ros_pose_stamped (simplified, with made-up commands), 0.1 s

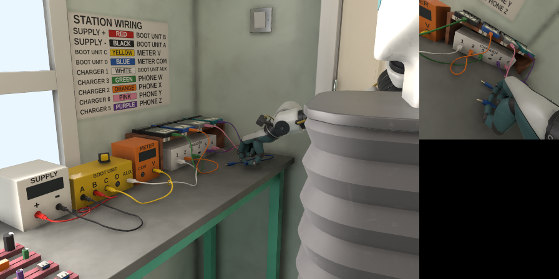R 405 -530 13, 17 11 -98, 89 -45 10, 0, tips 18 34 107, 19 55 108, 7 44 64, -10 42 58, -22 41 52. Base. Camera 87 541 361, 38 -90 -23, -92 -39 0
pose: {position: {x: 0.4046, y: -0.5305, z: 0.0127}, orientation: {x: -0.844, y: -0.526, z: -0.100, w: 0.002}}
gripper: {position: 0.0001}
thumb: {thumb_x: 0.0176, thumb_y: 0.0345, thumb_z: 0.1065}
index: {index_x: 0.0186, index_y: 0.0549, index_z: 0.1084}
middle: {middle_x: 0.0067, middle_y: 0.0442, middle_z: 0.0643}
ring: {ring_x: -0.0099, ring_y: 0.0419, ring_z: 0.0576}
little: {little_x: -0.0217, little_y: 0.0409, little_z: 0.0520}
base: {forward: 0.0000, left: 0.0000, turn_left: 0.000}

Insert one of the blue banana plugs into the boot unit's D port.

pose: {position: {x: 0.4030, y: -0.5273, z: 0.0134}, orientation: {x: -0.842, y: -0.530, z: -0.101, w: 0.003}}
thumb: {thumb_x: 0.0181, thumb_y: 0.0387, thumb_z: 0.1052}
index: {index_x: 0.0193, index_y: 0.0507, index_z: 0.1061}
middle: {middle_x: 0.0067, middle_y: 0.0443, middle_z: 0.0644}
ring: {ring_x: -0.0100, ring_y: 0.0420, ring_z: 0.0575}
little: {little_x: -0.0213, little_y: 0.0405, little_z: 0.0523}
